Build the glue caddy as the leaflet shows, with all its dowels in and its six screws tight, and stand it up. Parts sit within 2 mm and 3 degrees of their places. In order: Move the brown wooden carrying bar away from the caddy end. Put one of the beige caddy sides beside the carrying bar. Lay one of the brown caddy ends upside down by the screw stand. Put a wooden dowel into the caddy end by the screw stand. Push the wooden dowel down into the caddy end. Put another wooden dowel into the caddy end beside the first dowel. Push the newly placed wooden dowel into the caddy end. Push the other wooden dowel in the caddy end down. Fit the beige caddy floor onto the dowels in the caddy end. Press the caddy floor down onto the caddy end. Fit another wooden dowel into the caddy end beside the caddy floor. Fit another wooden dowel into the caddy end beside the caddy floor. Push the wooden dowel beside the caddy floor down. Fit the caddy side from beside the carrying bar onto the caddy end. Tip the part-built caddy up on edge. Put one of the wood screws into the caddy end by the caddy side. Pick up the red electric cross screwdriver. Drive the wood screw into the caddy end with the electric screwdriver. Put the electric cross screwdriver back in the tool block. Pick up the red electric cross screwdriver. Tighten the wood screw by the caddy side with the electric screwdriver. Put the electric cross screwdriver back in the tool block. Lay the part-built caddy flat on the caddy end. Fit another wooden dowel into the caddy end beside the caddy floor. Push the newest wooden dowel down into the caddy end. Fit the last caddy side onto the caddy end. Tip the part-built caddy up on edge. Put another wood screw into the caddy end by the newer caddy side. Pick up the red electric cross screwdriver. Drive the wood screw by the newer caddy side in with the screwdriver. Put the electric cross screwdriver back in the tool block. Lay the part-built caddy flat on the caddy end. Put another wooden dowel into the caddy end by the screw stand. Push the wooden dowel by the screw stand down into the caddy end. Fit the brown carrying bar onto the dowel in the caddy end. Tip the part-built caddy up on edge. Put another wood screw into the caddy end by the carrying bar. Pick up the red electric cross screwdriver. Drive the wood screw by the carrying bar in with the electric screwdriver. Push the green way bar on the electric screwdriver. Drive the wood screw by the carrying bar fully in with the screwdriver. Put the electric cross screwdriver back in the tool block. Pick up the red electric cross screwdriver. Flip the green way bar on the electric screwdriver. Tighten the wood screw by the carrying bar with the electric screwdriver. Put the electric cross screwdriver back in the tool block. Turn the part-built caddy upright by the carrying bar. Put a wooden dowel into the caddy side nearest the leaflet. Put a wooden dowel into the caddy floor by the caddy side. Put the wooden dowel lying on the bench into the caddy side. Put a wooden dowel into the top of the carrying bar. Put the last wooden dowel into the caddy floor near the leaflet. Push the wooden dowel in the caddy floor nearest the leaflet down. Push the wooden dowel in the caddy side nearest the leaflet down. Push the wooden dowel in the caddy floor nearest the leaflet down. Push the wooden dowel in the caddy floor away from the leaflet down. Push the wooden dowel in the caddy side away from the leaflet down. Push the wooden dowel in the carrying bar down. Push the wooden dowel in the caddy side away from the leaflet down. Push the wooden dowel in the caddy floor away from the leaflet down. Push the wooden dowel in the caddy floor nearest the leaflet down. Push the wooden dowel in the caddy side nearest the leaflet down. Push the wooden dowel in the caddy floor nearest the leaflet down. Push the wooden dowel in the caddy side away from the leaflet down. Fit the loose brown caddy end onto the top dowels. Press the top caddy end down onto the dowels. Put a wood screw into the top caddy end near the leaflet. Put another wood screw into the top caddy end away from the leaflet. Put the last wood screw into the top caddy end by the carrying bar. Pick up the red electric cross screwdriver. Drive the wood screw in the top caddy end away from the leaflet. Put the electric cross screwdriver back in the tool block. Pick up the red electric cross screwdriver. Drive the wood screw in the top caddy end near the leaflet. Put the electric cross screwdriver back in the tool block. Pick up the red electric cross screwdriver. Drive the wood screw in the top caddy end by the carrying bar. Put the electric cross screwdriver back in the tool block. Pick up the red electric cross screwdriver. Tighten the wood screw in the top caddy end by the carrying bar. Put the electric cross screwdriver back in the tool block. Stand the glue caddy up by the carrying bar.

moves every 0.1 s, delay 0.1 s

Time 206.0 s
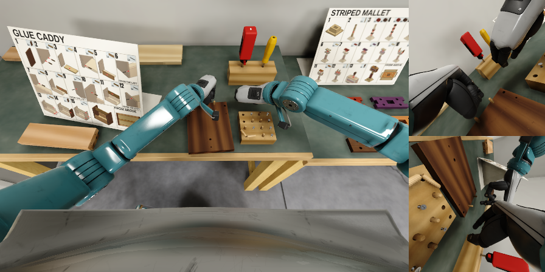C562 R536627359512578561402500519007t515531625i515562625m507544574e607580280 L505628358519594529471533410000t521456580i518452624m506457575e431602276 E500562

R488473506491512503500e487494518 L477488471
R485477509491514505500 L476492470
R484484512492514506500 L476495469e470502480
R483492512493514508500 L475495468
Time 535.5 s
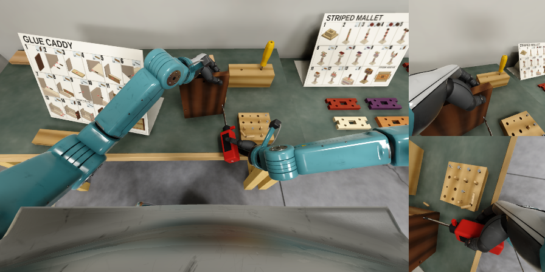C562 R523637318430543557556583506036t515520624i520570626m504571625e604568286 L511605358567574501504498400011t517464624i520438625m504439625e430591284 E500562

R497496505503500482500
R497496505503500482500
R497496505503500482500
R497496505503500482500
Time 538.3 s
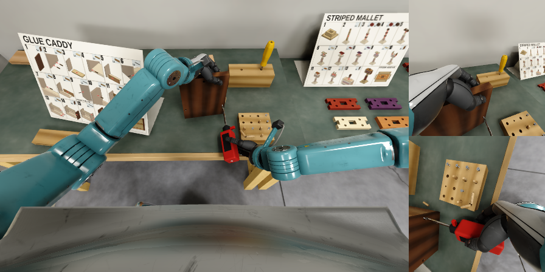C562 R523637317428539557550586505036t516519624i520570626m504571625e606567285 L511605358567574501504498400011t517464624i520438625m504439625e430591284 E500562

R497497504503500482500
R497497504503500482500
R497496504503500482500
R498496505503501482500
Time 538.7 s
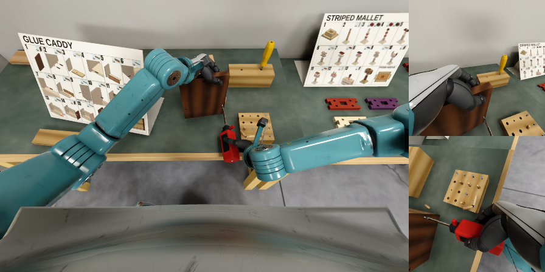C562 R523637317440555558571570508036t516519624i520570626m504571625e595568292 L511605358567574501504498400011t517464624i520438625m504439625e430591284 E500562

R498497505503501482500
R497497505503500482500
R496497505503500482500
R496497505503501482500
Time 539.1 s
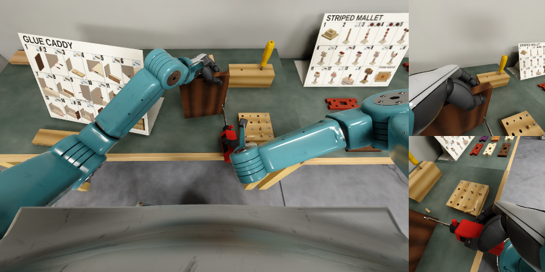C562 R523636318456567560587548510036t516519624i520570625m504571625e583569297 L511605358567574501504498400011t517464624i520438625m504439625e430591284 E500562

R497498504503501484500
R498499505501500497500
R500500505499500511500
R502500505499500518500 Lt503458475
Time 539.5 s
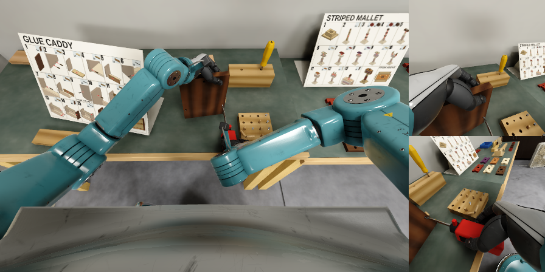C562 R522637318467572561594533511036t516519624i520570625m504571625e577570299 L511605358567574501504498400011t517464624i520438625m504439625e430591284 E500562

R501500505499500519500
R501500505499501520500
R501500506498501520500
R502501506498500520500
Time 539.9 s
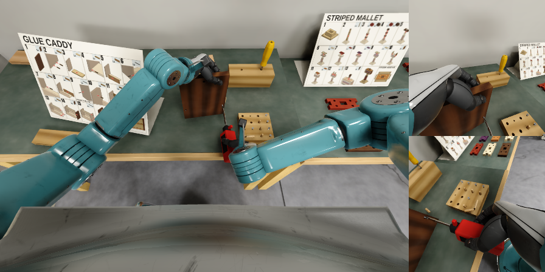C562 R523637318448561560580559509036t515519624i520570625m504571625e592568294 L511605358567574501504498400011t517465624i520438625m504439625e430591284 E500562

R501501506499500520500
R501500506499500519500
R500500506498500519500
R500500506498500520500
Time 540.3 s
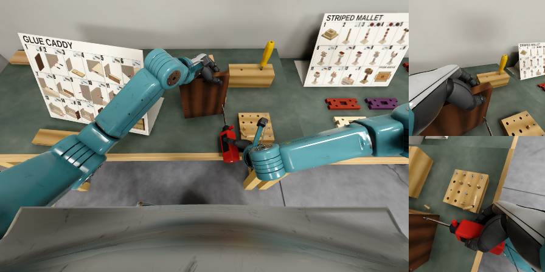C562 R523637318434547558562578506036t514519624i520570625m504571625e603567287 L511605358567574501504498400011t517465624i520438625m504439625e430591284 E500562

R500501506499500519500
R501500506500500512500
hold
hold
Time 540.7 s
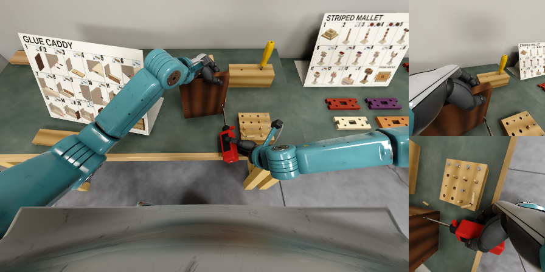C562 R523638318425535557545589505036t514519624i520570625m504571625e608567282 L511605358567574501504498400011t517464624i520438625m504439625e430591284 E500562

R498498505
hold
R498497505501501494500
R497496505502501486500
R496495505503500483500
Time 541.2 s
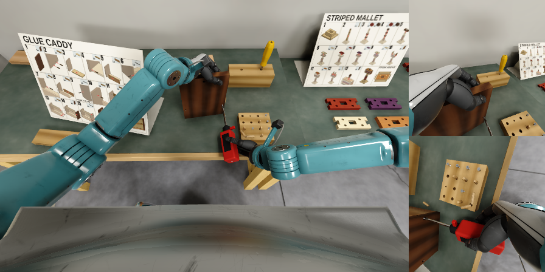C562 R523638318427537557548588505036t515519624i520570625m504571625e607567283 L511605358567574501504498400011t517465624i520438625m504439625e430591284 E500562

R497496505503500482500
R497496505503500482500
R497496505503500482500
R497496505503500481500
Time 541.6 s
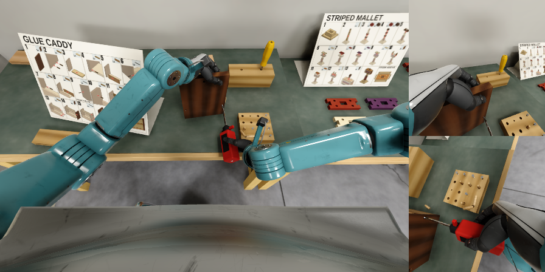C562 R523637318440555558572569508036t515519624i520570625m504571625e595568293 L511605358567574501504498400011t517465624i520438625m504439625e430591284 E500562

R497497505503500481500
R497497505504500482500
R497497504504501482500
R496496504503501482500
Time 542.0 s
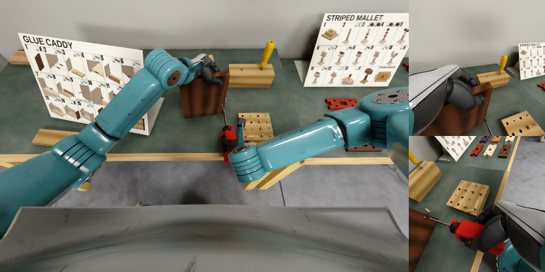C562 R523637318457567560588546510036t515519624i520570625m504571625e582569298 L511605358567574501504498400011t517465624i520438625m504439625e430591284 E500562

R496497504503500484500
R498498504501500497500e490493507
R501500504499500512500e513489502
R502500504499500519500
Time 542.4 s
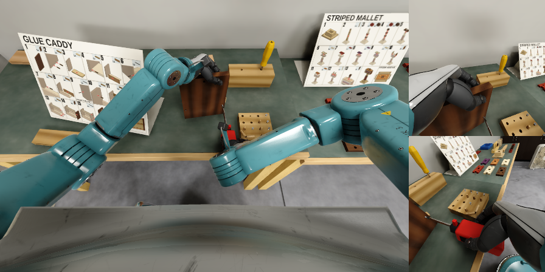C562 R522636318468572562594532511036t516519625i520570625m504571625e576569300 L511605358567574501504498400011t517465624i520438625m504439625e430591284 E500562

R502500504498500520500
R502501504498500520500e536500485
R502501505498500521500
R502501505498500521500
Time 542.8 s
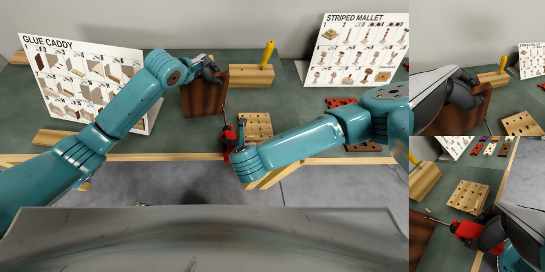C562 R523637318450563560582556509036t515519625i520570625m504571625e588567296 L511605358567574501504498400011t517465624i520438625m504439625e430591284 E500562

R501501505498500521500
R501501504498500521500
R501500504498501521500
R500501504498501521500
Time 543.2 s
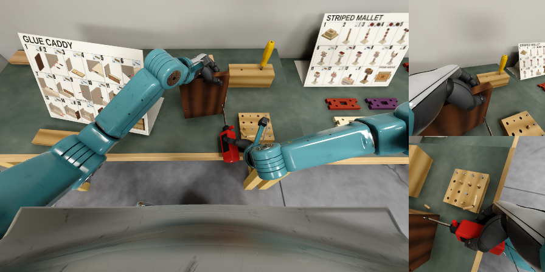C562 R523637318432546557560580506036t515519624i520570625m504571625e604566287 L511605358567574501504498400011t517465624i520438625m504439625e430591284 E500562

R500501504499500518500
R500499504500500505500
R499496504502500491500
R497495504503500483500
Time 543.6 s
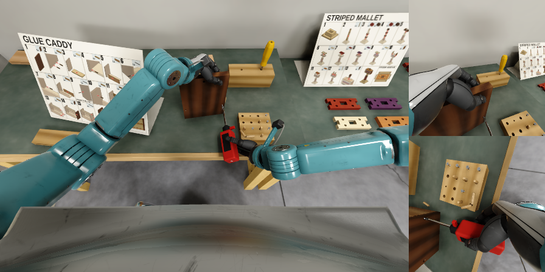C562 R523637318427537557548587505036t516519624i520570625m504571625e606566285 L511605358567574501504498400011t517465624i520438625m504439625e430591284 E500562

R498496504503500481500
R497496504503500481500
R496497504503500481500
R496497504503501481500
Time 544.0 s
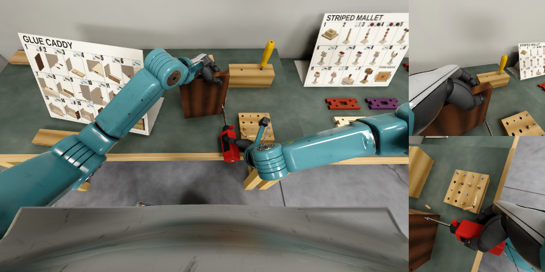C562 R523637318439554558570570508036t516519625i520570625m504571625e595567293 L511605358567574501504498400011t517465624i520438625m504439625e430591284 E500562

R497496503503501481500e465499519
R497496504503500481500e464498517
R496497504503500481500 L501510497
R496497504503501481500t506535488m500488496
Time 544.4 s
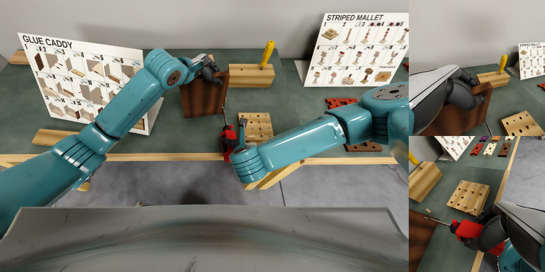C562 R523636318454565560586550510036t516519625i520570625m504571625e585566298 L511605358567574501504498400011t517465624i520438625m504439625e430591284 E500562

R497498504503501483500 Lt502458475
R499499504501500496500
R501500504499500511500
R502501504498500519500
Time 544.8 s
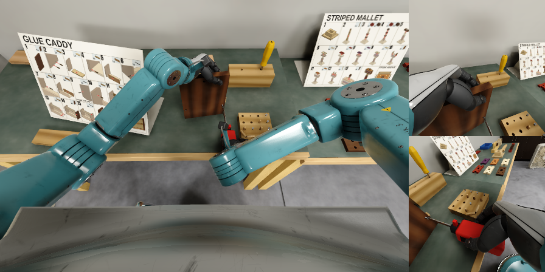C562 R523636318466571562593535511036t516519624i520570625m504571625e578567300 L511605358567574501504498400011t517465624i520438625m504439625e430591284 E500562

R502501504498500520500
R502500504498500520500e535500485
R501500504498500521500
R501501504499500521500
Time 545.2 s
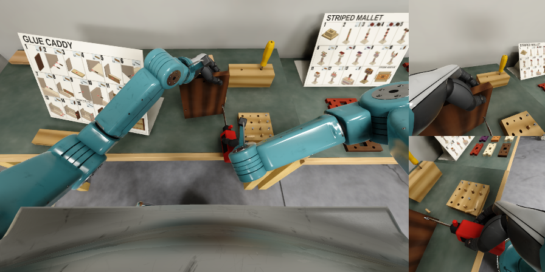C562 R523637318450563560582556509036t515519624i520570625m504571625e588567296 L511605358567574501504498400011t517465624i520438625m504439625e430591284 E500562

R501501504499500521500
R501500504498500521500
R500500504498500521500
R500501504498500521500
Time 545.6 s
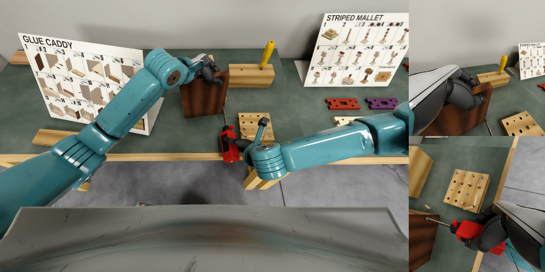C562 R523637318433546558560580506036t515519624i520570625m504572625e603566287 L511605358567574501504498400011t517465624i520438625m504439625e430591284 E500562

R500501504498500520500
R501499504499500513500
R500498504
hold
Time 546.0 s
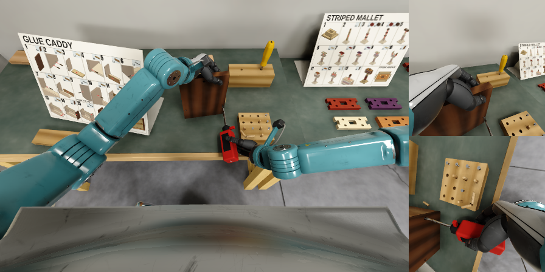C562 R523637318424532557542591504036t515519624i520570625m504572625e609566282 L511605358567574501504498400011t517465624i520438625m504439625e430591284 E500562

hold
R498497503502500494500
R498496503503500486500
R497496503503500482500
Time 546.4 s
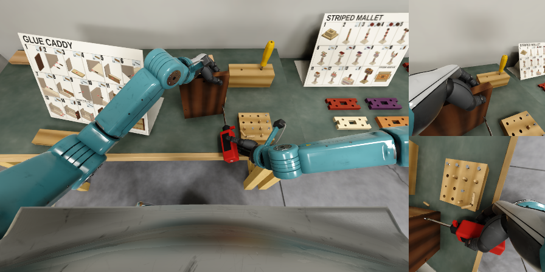C562 R523637318427537557548588505036t516520624i520570626m504572625e606566285 L511605358567574501504498400011t517465624i520438625m504439625e430591284 E500562

R498497504503500481500
R497496504503500481500
R497496503503500480500
R497496503503500480500
